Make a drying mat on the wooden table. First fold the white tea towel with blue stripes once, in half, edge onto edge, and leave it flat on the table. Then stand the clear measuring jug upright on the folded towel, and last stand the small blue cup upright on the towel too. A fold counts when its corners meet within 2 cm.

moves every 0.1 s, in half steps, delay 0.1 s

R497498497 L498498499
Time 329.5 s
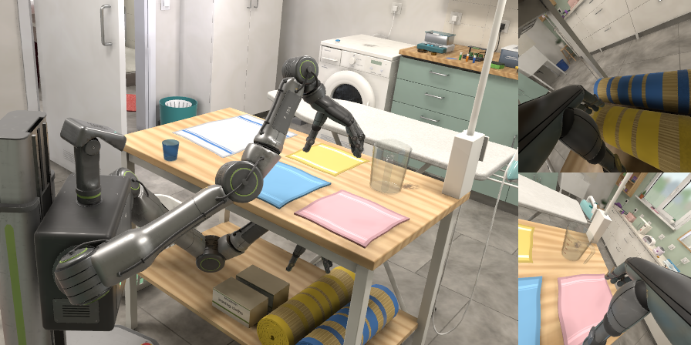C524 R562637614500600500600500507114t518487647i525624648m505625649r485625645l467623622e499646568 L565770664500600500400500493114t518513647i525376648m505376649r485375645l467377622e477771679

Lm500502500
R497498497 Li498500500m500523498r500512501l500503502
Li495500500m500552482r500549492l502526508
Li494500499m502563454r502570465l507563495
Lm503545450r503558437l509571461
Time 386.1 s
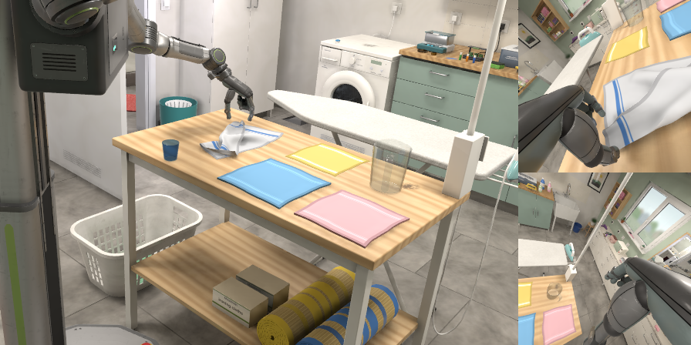C524 R563477615500600500600500507114t518487647i525624648m505625649r485625645l467623622e500486568 L494677786503600500401503514043t518486648i518403649m507448588r488452578l475453571e405596743

L497508497
L498508496
L500506497
hold
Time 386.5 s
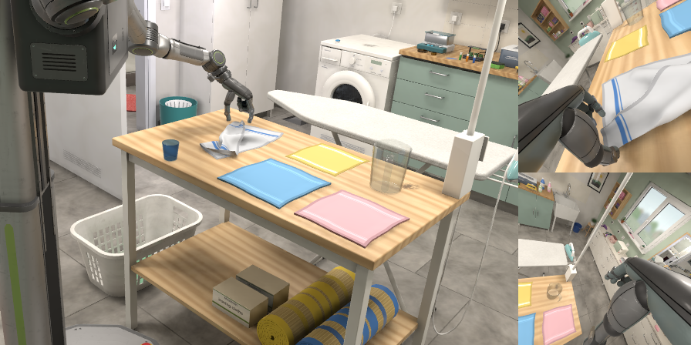C524 R563477615500600500600500507114t518487647i525624648m505625649r485625645l467623622e500486568 L494679786503600500401503514043t518486648i518403649m507448588r488452578l475453571e406597742

hold
hold
L497502495
L495506493
L497508492
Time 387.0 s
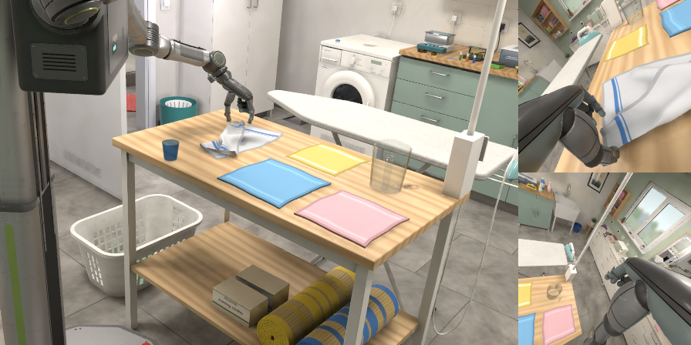C524 R563477615500600500600500507114t518487647i525624648m505625649r485625645l467623622e500486568 L494679786503600500401503514043t518486648i518403649m507448588r488452578l475453571e407597742

L497506492
hold
hold
hold
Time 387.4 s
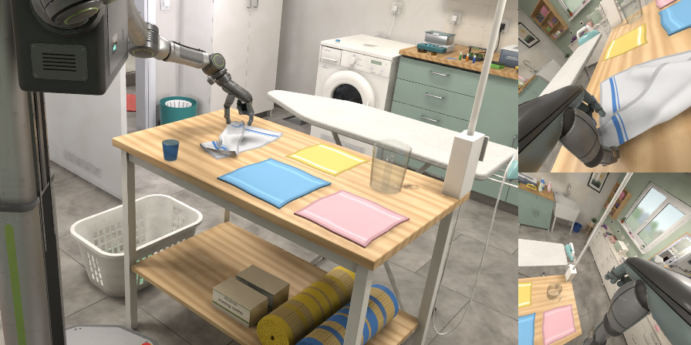C524 R563477615500600500600500507114t518487647i525624648m505625649r485625645l467623622e500486568 L494681785503600500401503514043t518486648i518403649m507448588r488452578l475453571e407598742

L494496498t500498500i500502500
L491496498t500495500i500505500
L490496499
L490496499t500495500i500505500
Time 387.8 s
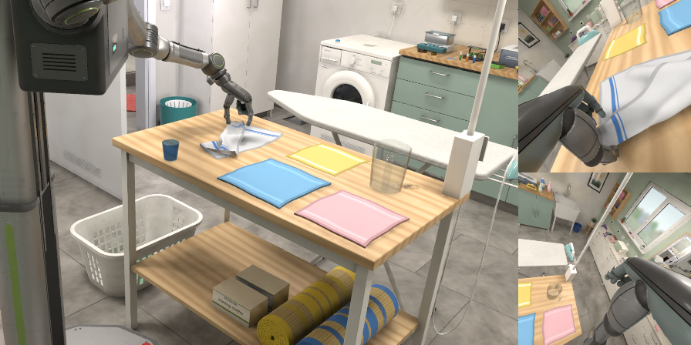C524 R563477615500600500600500507114t518487647i525624648m505625649r485625645l467623622e500486568 L493681785503600500401503514039t518483648i518406649m507448588r488452578l475453571e406598742

L489496498t500496500i500505500
L489496498t500496500i500505500
L489496498t500496500i500505500
L490496499t500496500i499505500
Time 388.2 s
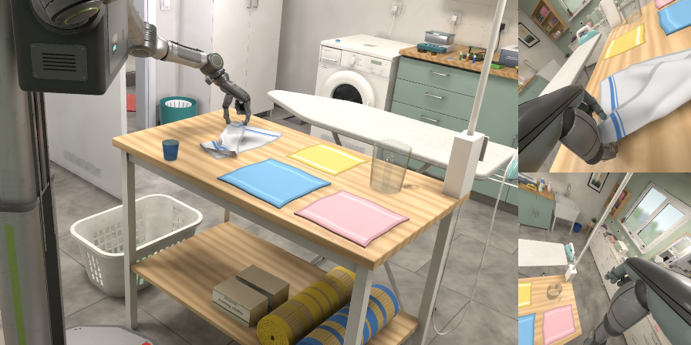C524 R563477615500600500600500507114t518487647i525624648m505625649r485625645l467623622e500486568 L492681785503600500401503514030t518478648i518412649m507448588r488452578l475453571e404598742

L490496499t500496500i499506500
L491496498t500495500i500506500
L490496496t500495500i500507500m500500501
L490496496t500495500i500507500
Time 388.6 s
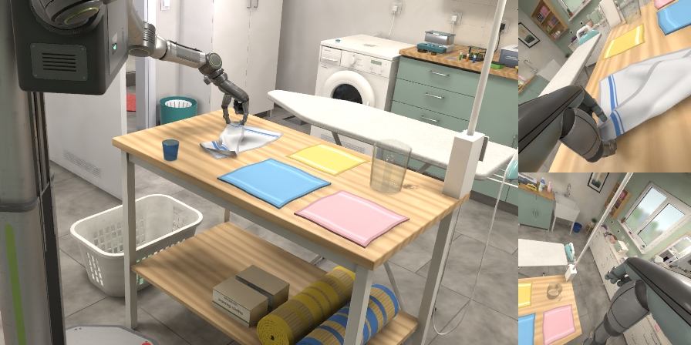C524 R563477615500600500600500507114t518487647i525624648m505625649r485625645l467623622e500486568 L491681785503600500401503514022t518473648i518418650m507448588r488452578l475453571e404597742

L489496498t500495500i500507500
L489496498t500495500i500507500
L487498500t500495500i501507500
L489498498t500495500i501507500
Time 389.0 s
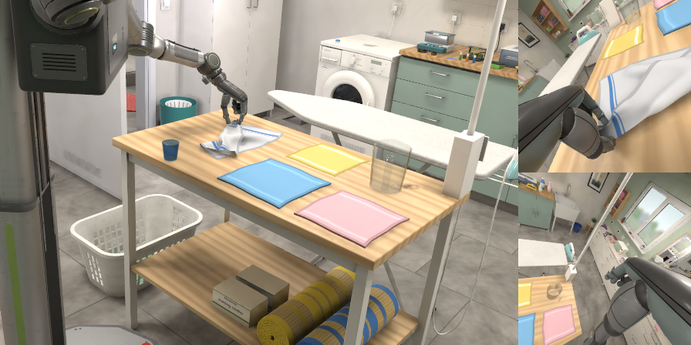C524 R563477615500600500600500507114t518487647i525624648m505625649r485625645l467623622e500486568 L489681785503600500401503514011t518466648i519427650m507448588r488452578l475453571e402597742

L490496499t500495500i501507500
L490496499t500494500i501507500
L490496499t500494500i501507500
L491496498t500494500i501508499
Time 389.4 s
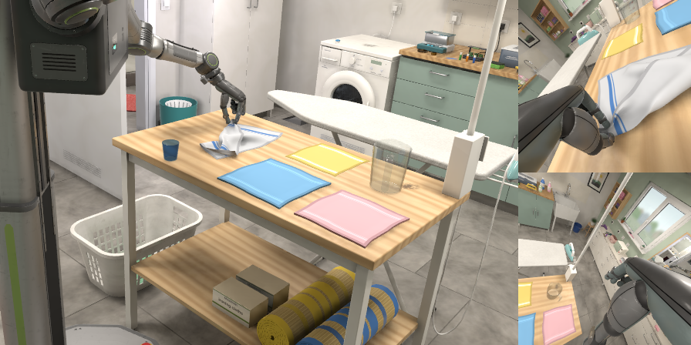C524 R563477615500600500600500507114t518487647i525624648m505625649r485625645l467623622e500486568 L487681786503600500401503514001t518460649i520435650m507448588r488452578l475453571e400597743

L493496496t500494500i501508498
L494498498t500493499
Lt500492499i500502499
Lt501490497i501509497l500500499
